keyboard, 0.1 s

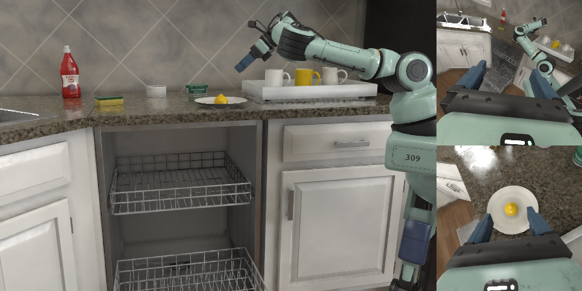R 82 79 1454, -72 68 12, 17 0 99, 73. L 533 -123 708, -67 29 69, 72 2 69, 94. Camera 946, 0 25 97, 100 1 0

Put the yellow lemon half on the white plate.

R> d1 s1
